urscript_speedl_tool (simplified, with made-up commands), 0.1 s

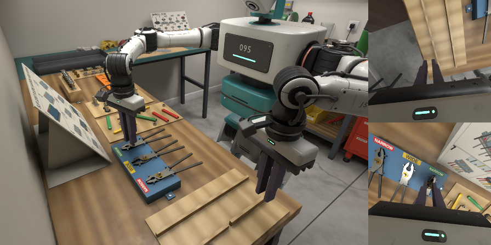R -181 455 627, 0 100 0, -81 0 59, 16. L 189 408 357, 0 100 0, -47 0 88, 15. Base. Camera 521, 0 53 85, 100 -1 0

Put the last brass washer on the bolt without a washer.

right: speedl(in_tool([0.001, 0.000, 0.011, 0.00, 0.00, 0.00]), a=5)
right: rq_move(227)
left: speedl(in_tool([0.000, 0.000, 0.000, 0.00, 0.00, 0.00]), a=5)
left: rq_move(225)
set_base([0.000, 0.000, 0.00])
